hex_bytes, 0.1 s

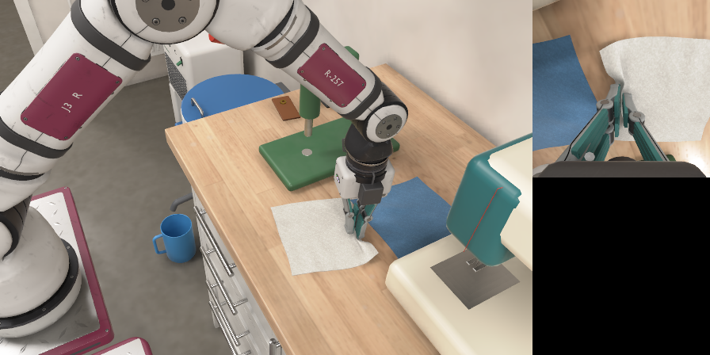R 153 650 553, 0 100 0, -99 0 -17, 2. Camera 668, 0 69 72, 100 1 0

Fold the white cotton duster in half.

7F98237A88747F7800F3C
